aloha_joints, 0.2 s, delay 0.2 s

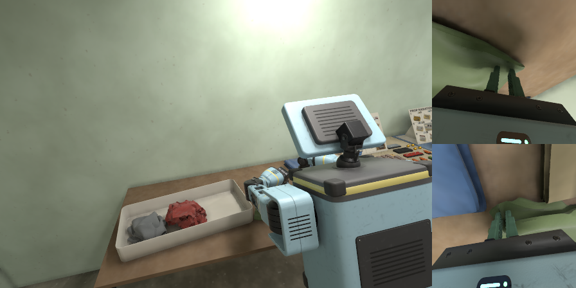R joints 92 20 -85 52 77 -78 -57, 622 -203 17, 0 0 -100, -100 1 0, 9. L joints 90 3 -90 60 55 -56 -8, 624 -49 22, 42 -21 -88, 88 32 34, 19. Torso joints 455. Base. Camera -449 529 906, 91 -14 -40, -19 -98 -9
[1.570, 0.046, -1.573, 1.048, 0.958, -0.977, -0.133, 0.17, 1.612, 0.351, -1.484, 0.909, 1.343, -1.368, -0.997, 0.08, 0.455, 0.000, 0.000, 0.000]

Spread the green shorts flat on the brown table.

[1.566, 0.043, -1.575, 1.039, 0.956, -0.972, -0.135, 0.18, 1.654, 0.401, -1.460, 0.977, 1.354, -1.431, -0.989, 0.03, 0.454, 0.000, 0.000, 0.000]
